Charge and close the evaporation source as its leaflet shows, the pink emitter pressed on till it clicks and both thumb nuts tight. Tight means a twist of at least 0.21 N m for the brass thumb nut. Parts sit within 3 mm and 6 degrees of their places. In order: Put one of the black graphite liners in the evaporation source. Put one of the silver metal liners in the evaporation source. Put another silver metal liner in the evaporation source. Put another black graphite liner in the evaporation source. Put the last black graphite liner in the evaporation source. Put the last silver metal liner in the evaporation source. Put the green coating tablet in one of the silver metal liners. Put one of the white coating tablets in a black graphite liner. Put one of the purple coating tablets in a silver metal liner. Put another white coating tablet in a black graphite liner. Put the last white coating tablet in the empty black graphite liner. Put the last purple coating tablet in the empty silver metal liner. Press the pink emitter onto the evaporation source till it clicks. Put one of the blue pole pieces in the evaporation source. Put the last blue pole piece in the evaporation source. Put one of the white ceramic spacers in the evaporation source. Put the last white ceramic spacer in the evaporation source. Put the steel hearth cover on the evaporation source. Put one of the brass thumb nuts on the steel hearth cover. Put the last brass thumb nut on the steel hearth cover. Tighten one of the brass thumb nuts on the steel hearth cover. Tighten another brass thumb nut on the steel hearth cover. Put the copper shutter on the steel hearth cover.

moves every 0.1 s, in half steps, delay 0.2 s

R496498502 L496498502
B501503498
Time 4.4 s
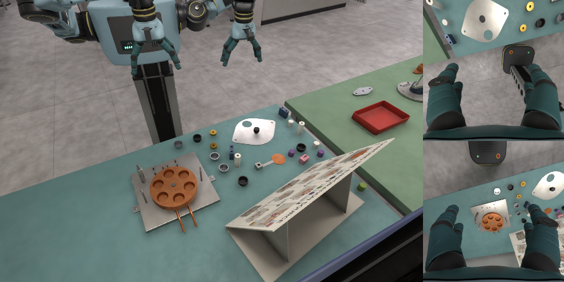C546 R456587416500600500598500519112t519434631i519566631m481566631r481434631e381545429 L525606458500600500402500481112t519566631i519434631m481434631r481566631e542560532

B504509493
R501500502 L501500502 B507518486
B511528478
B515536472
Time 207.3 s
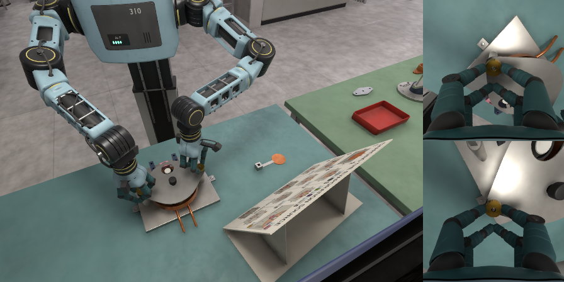C546 R441652343500600500596500473020t519482630i519518631m481505627r481495627e386574393 L483652372500600500436500423020t520518630i519482630m481494626r481504626e534588428

R480498519499648498500 L519498511500656500500
R484498522499648498500t500523490i500467482m500478486r500522486e478486493 L521498505500656500500
R489498523501648497500 L521498501500656500500
R495498525502646499500 L520498494500656500500
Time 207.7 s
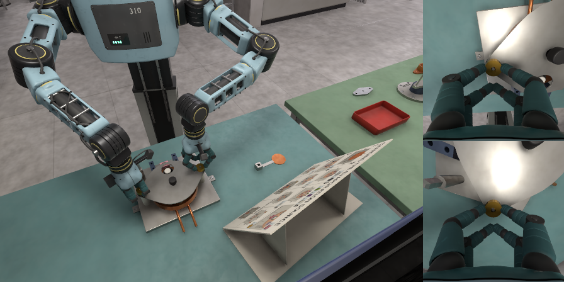C546 R438652345500600499554499416021t519482630i519518631m481505627r481495627e381572392 L486652373500600500401500489020t519518630i519481630m481494626r481504626e537585430

R499498525502646499500 L520498490502656499500
R504498525500648500500e500486500 L515498486500656500500
R507498523499648498500e504488498 L511498483500658500500
R513498520499648498500e513486500 L507498478500658500500
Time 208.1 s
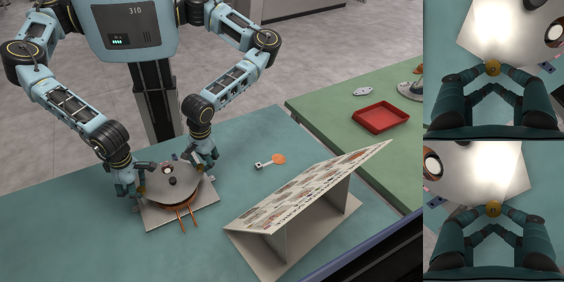C546 R438652349500600500476500403021t519482630i519518631m481505627r481495627e379570391 L490652372500600500427500569020t519518630i519481631m481494626r481504626e538583430

R515498517499646498500 L503498479500652500500t499477490i501536479m500522486
R518498513499646498500 L497498481500628500500
R520498508500642500500 L495498487500596500500i501536479
R516498505500622500500 L496498493500558500500
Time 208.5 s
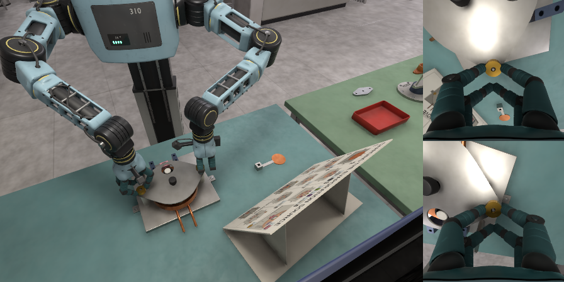C546 R440652352500600499408500461021t519482630i519518631m481505627r481495627e381568391 L491652368500600500513500599020t519518630i519481631m481494626r481504626e537581428

R513498503500592500500e521498505
R507498501499556498500
R503498501499528498500t500522491m500479487r500521487 L498496501499504498500
hold
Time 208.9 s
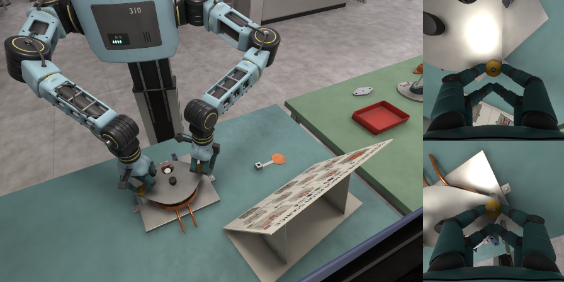C546 R443652353500600500401500515021t519482630i519518631m481505627r481495627e384568392 L491652367500600500537500593020t518518630i519481631m481494626r481504626e536581427

R498498501500504500500
Rt500521491i500467482
hold
hold
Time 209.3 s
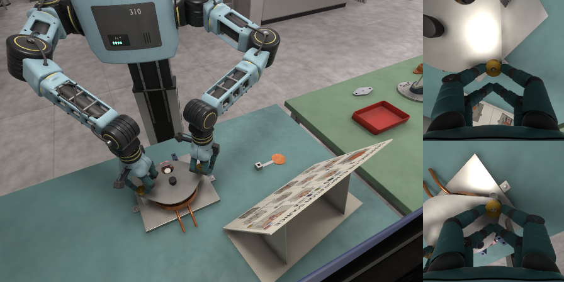C546 R443652352500600500403500523021t519482630i519518631m481505627r481495627e384568392 L491652367500600500538500592020t518518630i519481631m481494626r481504626e536581427

Lt500477490i501535480m500521487r500479486
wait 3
R496498502500496500500t500511496i500483493m500489494r500511494 L499496503500496500500t500488496i500519492m500511494r500489494
R496496502500494500500t500499500i500499500m500500499r500500499 L499496503500494500500t500499500i500499500m500500499r500501500
R495496503500490500500t500498500i500502500m500502500r500498500 L500496504500490500500t500502500i500498500m500498500r500502500
R495496503500484500500t500496500i500504500m500504500r500496500 L500496504500484500500t500504500i500496500m500496500r500504500
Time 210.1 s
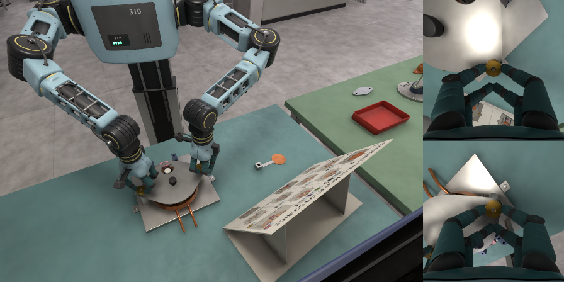C546 R443652352500600500402500521022t519481630i519520631m481506627r481494627e384568392 L491652367500600500537500593022t518519631i519480631m481493627r481505627e536581427

R493496504500468500500t500493500i500507500m500512502r500487502 L501496506500470500500t500507500i500494500m500488502r500512502e499496498
R490496503500448500500t500492500i500507500m500515503r500485503 L500494509500448500500t500507500i500494500m500486503r500515503
R483496502500416500500t500497501i500503500m500513503r500487503 L499496516500414500500t500503500i500497500m500487503r500514503
R479496499500388500500m500509502r500491502 L496496522500382500500m500491502r500509502
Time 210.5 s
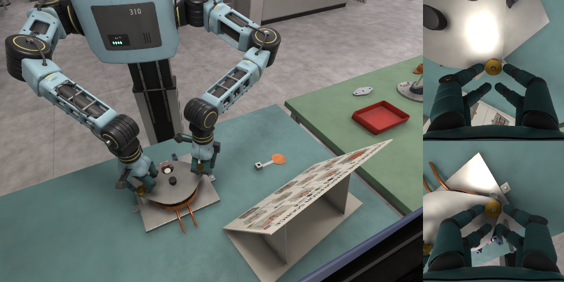C546 R442652352500600500400500500038t519473631i519527631m481518629r481482629e383567392 L491651368500600500517500599037t518527631i519474631m481482629r481518629e537581428

R478498496500368500500e481506498 L492498524500360500500r500506501
R478498491500360500500m500503501e484506499 L488498524500350500500m500497501
R480500488500356500500r500498500e491506500 L484498522500346500500r500502501
R483498484500354500500 L481500521500346500500
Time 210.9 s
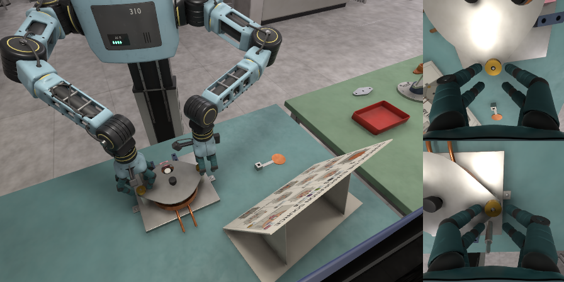C546 R439651351500600500425499434037t519474631i519527631m481525631r481475631e380568391 L490651371500600500444500583037t518526631i519474631m481475631r481525630e538582429

R488500481500354500500m500501500 L478498514500344500500
R492498479500354500500 L476498510500344500500
R496498479500354500500e517516503 L473498505500344500500
R502500481500354500500 L473498500500346500500
